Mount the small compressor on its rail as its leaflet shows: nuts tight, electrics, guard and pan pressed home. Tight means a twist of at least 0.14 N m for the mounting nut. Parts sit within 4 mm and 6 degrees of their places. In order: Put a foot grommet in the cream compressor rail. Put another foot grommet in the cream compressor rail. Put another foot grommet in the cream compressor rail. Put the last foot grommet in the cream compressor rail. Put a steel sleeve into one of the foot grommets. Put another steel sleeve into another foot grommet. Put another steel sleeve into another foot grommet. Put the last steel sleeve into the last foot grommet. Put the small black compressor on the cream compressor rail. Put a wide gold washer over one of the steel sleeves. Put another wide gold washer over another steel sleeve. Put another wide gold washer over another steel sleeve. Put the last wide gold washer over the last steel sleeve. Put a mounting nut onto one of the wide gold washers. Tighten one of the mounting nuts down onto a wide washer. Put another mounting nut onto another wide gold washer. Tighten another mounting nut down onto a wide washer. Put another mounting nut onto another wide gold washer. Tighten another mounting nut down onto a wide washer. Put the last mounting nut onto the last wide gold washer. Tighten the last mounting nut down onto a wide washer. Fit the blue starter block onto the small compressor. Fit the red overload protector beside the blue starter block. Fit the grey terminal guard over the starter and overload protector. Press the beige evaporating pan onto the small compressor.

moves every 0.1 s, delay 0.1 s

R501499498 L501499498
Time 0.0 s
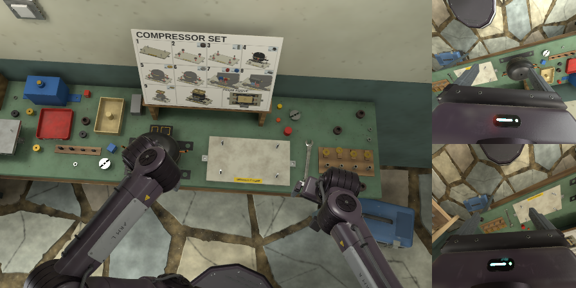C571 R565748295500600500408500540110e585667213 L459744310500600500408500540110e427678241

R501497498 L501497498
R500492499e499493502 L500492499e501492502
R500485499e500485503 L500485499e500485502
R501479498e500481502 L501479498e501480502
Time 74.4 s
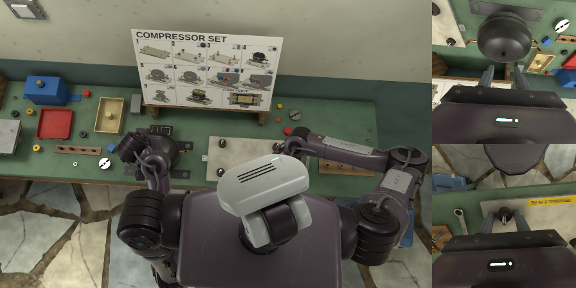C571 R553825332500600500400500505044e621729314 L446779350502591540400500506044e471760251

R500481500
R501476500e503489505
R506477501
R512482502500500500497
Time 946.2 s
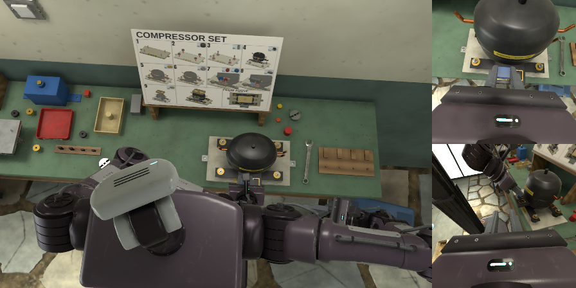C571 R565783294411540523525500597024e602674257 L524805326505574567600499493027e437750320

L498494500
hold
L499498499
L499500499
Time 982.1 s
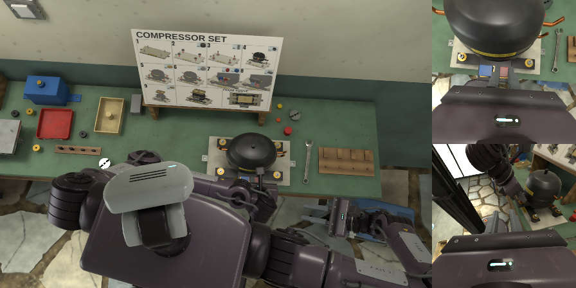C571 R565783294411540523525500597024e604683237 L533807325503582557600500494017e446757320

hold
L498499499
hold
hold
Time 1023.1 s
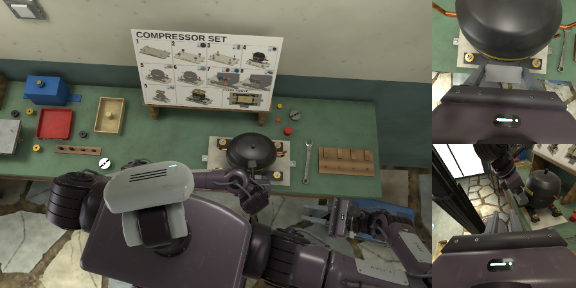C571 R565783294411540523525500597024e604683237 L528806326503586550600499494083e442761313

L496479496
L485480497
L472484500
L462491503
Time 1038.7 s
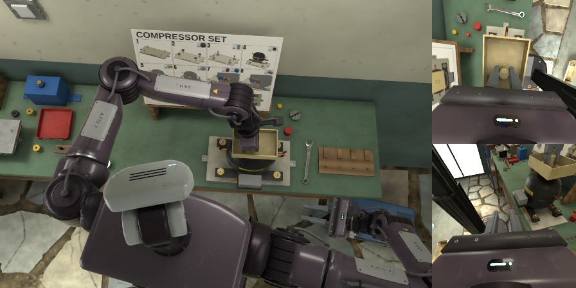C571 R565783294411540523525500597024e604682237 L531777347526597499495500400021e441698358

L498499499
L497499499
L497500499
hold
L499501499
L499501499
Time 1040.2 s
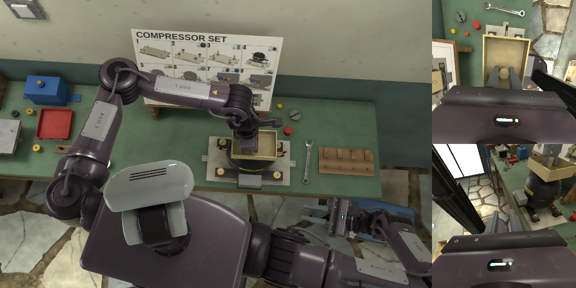C571 R565783294411540523525500597024e604682237 L530779347526597499495500400021e440699358

L498501499
L498501499
L498501499
L499501499
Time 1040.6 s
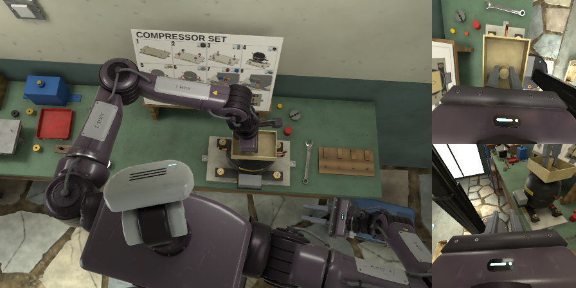C571 R565783294411540523525500597024e604682237 L530780347526597499495500400021e440700358

hold
L499500499
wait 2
L498500499
L498501499
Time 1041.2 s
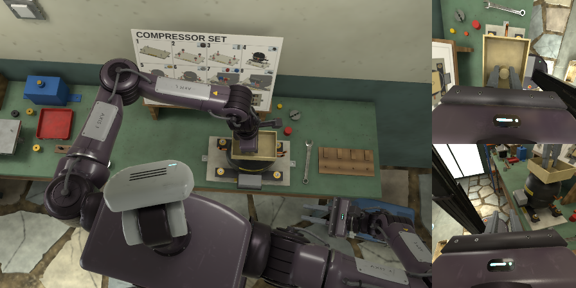C571 R565783294411540523525500597024e604682237 L530780347526597499495500400021e440700358

L499501500
L499501500
L499502499
L499502499
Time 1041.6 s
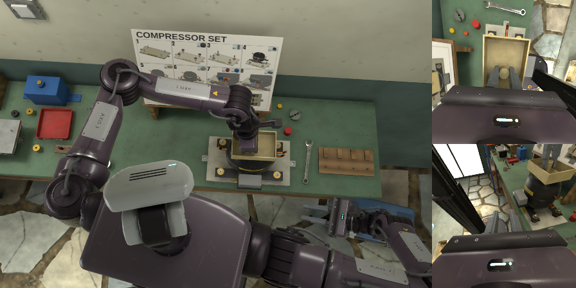C571 R565783294411540523525500597024e604682237 L530781347526597499495500400021e441700358

hold
L499502499
hold
hold
L499503499
L499504499
L499505499
hold
L499506500
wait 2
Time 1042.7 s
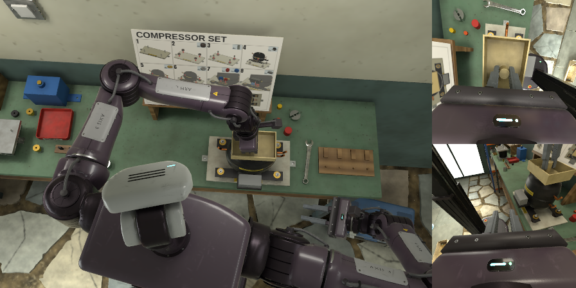C571 R565783294411540523525500597024e604683238 L530781347525597499495500400021e441700358

L499507500
L499508500
L499509500
L499511500
L499512500
L499513500
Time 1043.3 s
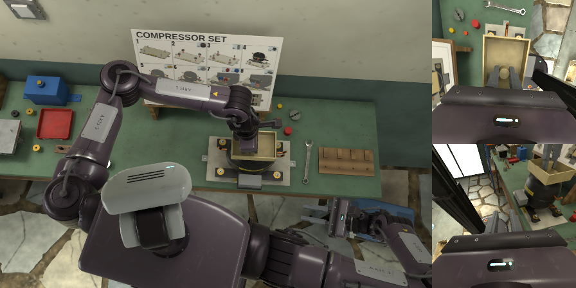C571 R565783294411540523525500597024e604683238 L530781347525597499495500400021e441700358

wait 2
L499511500
L499510500
L499508500
L499506500
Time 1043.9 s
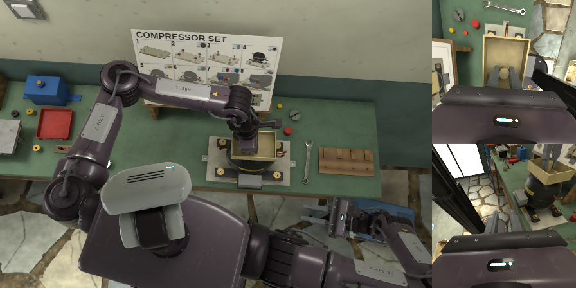C571 R565783294411540523525500597024e604683238 L530781347525597499495500400021e441700358

L499505500
L499503499
L499502499
L499500499
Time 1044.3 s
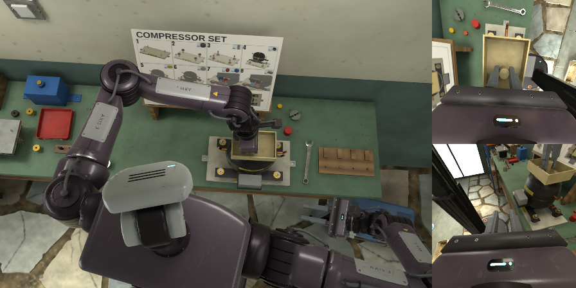C571 R565783294411540523525500597024e604683237 L530781347525597499495500400021e441700358

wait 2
L499500499500500500509
L499500499500500500509
L499500499500500500509
L499500499500500500509
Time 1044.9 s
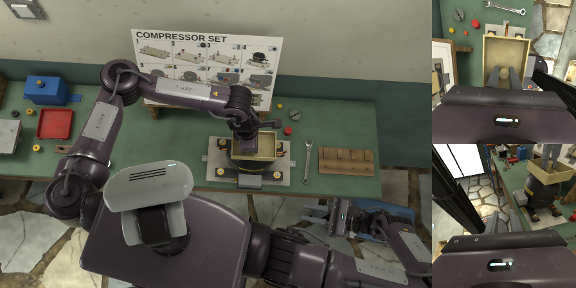C571 R565783294411540523525500597024e604682237 L530781347525597499495500400021e441700358

L499500499500500500509
L499500499501500500509
L499500499501500500509
L499500499500500500509
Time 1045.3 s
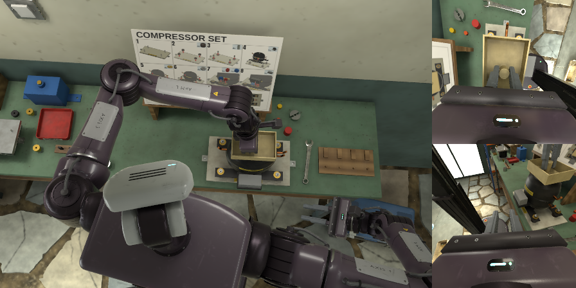C571 R565783294411540523525500597024e604682237 L530781347525597499495500400022e441700358

L499500499500500500509
L499499499500500500509
L499499499500500500509
L499499499500500500509
L499499499500500500509
L499498499500500499509
L499498499500500499509
L499498499500500500509
L499497499500500500509
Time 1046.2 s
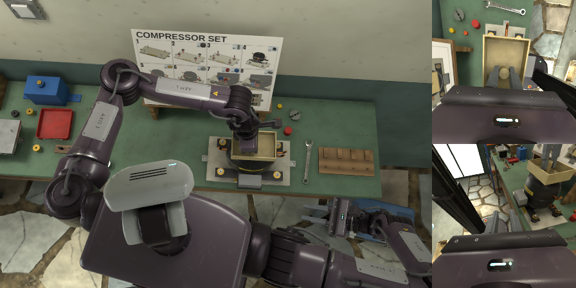C571 R565783294411540523525500597024e604682237 L530781347525597499495500400022e441700358

L499497499500500500509
L499497499501500500509
L499497499501500499509
L499497499500500499509
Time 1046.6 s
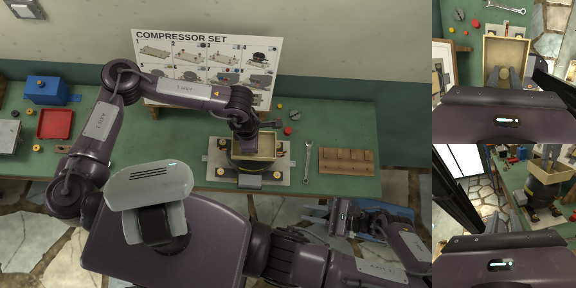C571 R565783294411540523525500597024e604682237 L530781347525597499495501400022e441700358

L499497499500500500509
hold
L499497499500500499509
hold
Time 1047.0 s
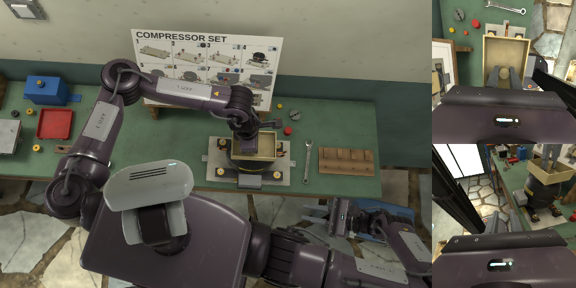C571 R565783294411540523525500597024e604682237 L530781347525597499494500400022e441700358

L499498499500500500509
hold
hold
L499498499500500499515
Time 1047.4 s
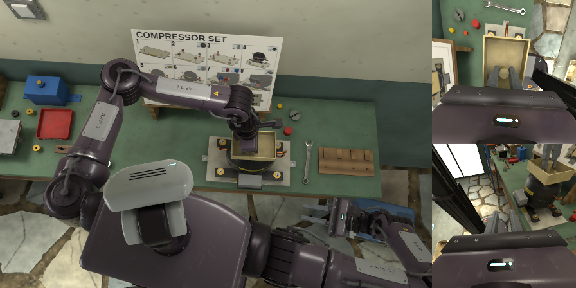C571 R565783294411540523525500597024e604682237 L530781347525597499495500400022e441700358

L499498499500500499514
hold
hold
hold
hold
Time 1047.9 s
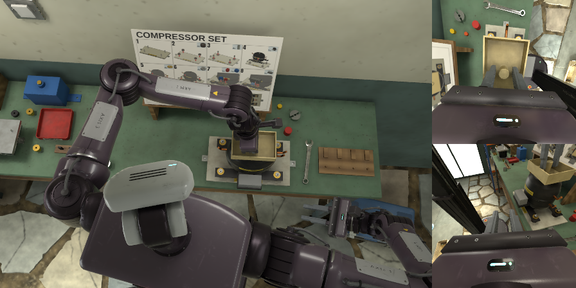C571 R565783294411540523525500597024e604683237 L530780347526597499495500400036e441700358

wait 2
L498496499
L498491500
L498486500
L497482499
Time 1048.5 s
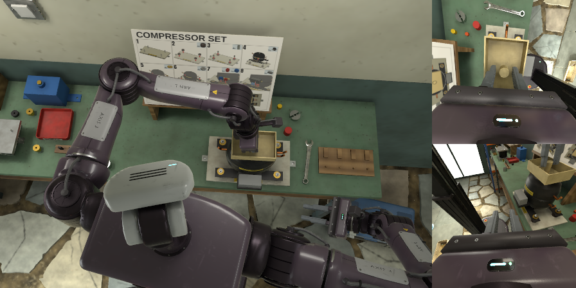C571 R565783294411540523525500597024e604683237 L530777347526597499494500400036e440698359

Re500503501 L495475499e499482501
L492470498e496473501
L482476498500500498500e481480503
L472485497500499496517
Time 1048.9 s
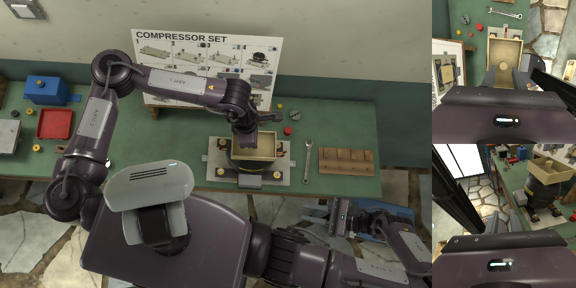C571 R565783294411540523525500597024e604683237 L526766346527596499495500400036e435690360

L465492497500499495500
L464495497500499494533
L464496496499499494500
L464495496499500495540
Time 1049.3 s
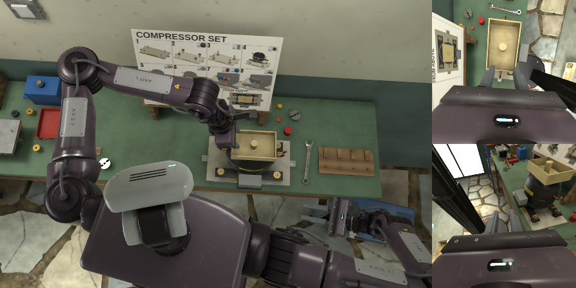C571 R565783294411540523525500597024e604683237 L511763345535594499497501400054e414691360

L464497495499500495530
L464499495499499494531
L464500496500499493500
L463501496500499493513
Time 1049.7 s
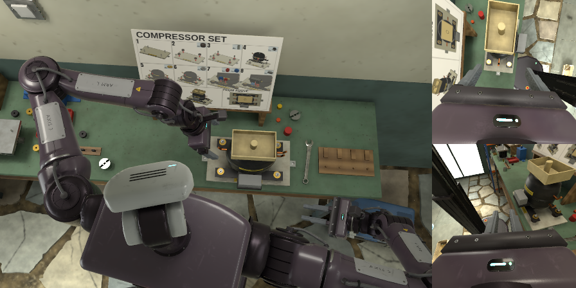C571 R565783294411540523525500597024e604683237 L495763344544590499498500400100e391695353

L462501495500499494500
L465501496500500494500
L476500497500500496500
L486500498499500498500
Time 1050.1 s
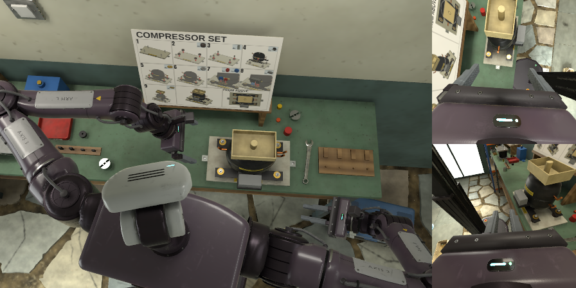C571 R564783294411540523525500597024e604683237 L481763342551586500498501400110e372697340

L492500499499500498500e489497489
L493500499
L494499498
hold
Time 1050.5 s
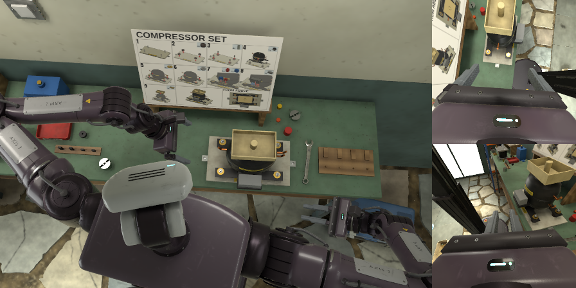C571 R565783294411540523525500597024e604683237 L478763342553585499498500400110e368696335

hold
hold
L500500500
hold
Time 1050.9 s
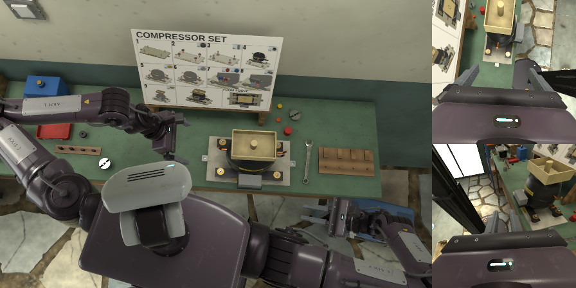C571 R565783294411540523525500597024e604683237 L478763342553585499498500400110e368696335

hold
hold
hold
hold
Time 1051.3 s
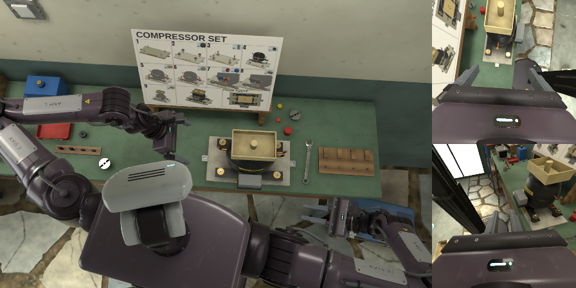C571 R565783294411540523525500597024e604683237 L478763342553585499498500400110e368696336

hold
hold
hold
hold
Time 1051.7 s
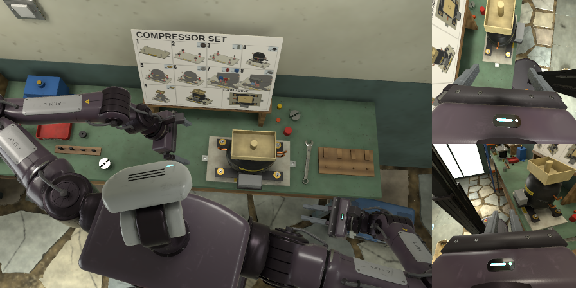C571 R565783294411540523525500597024e604683237 L478763342553585499498500400110e368696336

done
